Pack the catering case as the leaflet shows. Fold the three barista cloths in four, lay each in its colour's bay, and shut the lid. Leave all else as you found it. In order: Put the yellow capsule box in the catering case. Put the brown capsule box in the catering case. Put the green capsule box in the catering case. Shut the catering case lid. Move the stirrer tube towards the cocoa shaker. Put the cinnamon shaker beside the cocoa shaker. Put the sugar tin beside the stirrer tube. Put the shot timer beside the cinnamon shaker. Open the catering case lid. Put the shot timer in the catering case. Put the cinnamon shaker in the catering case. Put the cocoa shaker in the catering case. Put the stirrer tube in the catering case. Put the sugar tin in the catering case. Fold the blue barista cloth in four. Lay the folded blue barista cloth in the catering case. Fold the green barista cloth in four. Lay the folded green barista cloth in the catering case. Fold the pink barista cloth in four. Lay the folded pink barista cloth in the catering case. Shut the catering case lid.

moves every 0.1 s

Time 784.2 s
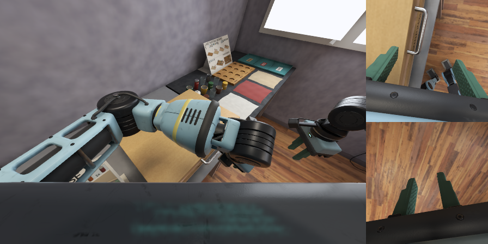C548 R604611305500600501517499599033e643547239 L535602300508593535569520431088e458558308 E500549

L501487493e504483501
hold
hold
hold
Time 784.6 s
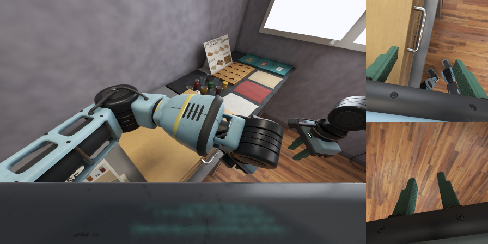C548 R604611305500600500517500599033e643547239 L535600299508593535569520431088e459554309 E500549

hold
hold
hold
hold
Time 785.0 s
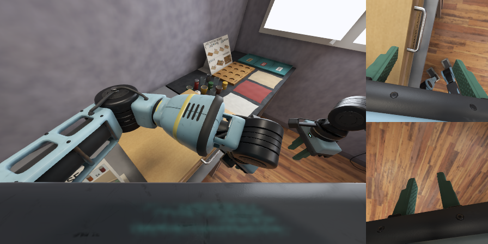C548 R604611305500600501517499599033e643547239 L535600299508593535569520431088e459554309 E500549

hold
hold
hold
hold
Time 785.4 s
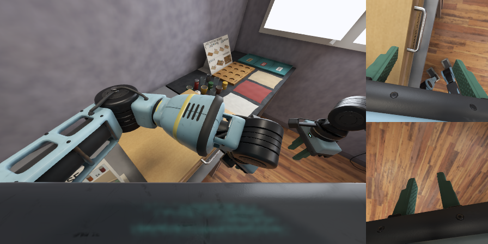C548 R604611305500600500517500599033e643547239 L535600299508593535569520431088e459554309 E500549

done
